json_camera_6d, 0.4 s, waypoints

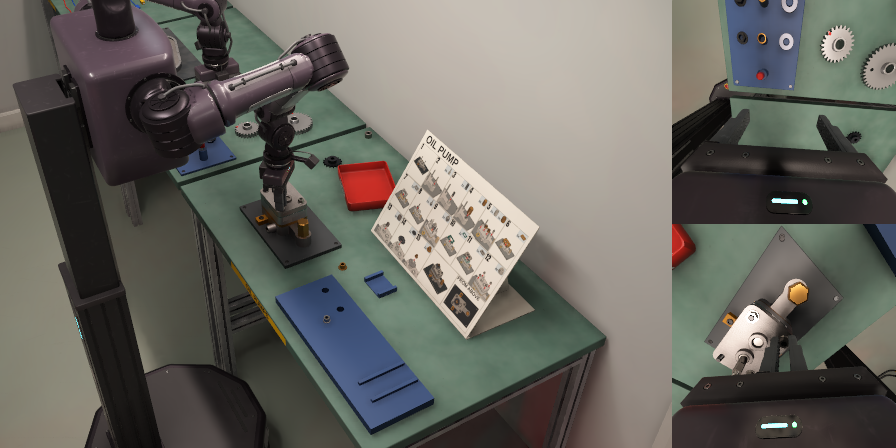R -136 -51 1909, 0 77 63, -24 61 -75, 13. L -314 -326 2110, 1 77 63, 87 -32 38, 98. Base. Camera 1256, 0 -77 -63
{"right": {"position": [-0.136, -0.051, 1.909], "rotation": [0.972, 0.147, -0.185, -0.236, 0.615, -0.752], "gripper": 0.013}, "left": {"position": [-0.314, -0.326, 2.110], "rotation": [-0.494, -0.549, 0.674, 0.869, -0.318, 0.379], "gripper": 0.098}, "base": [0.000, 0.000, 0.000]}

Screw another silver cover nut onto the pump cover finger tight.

{"right": {"position": [-0.137, -0.051, 1.909], "rotation": [0.941, 0.211, -0.264, -0.337, 0.595, -0.730], "gripper": 0.000}, "left": {"position": [-0.314, -0.326, 2.111], "rotation": [-0.494, -0.551, 0.672, 0.869, -0.317, 0.379], "gripper": 0.098}, "base": [0.000, 0.000, 0.000]}
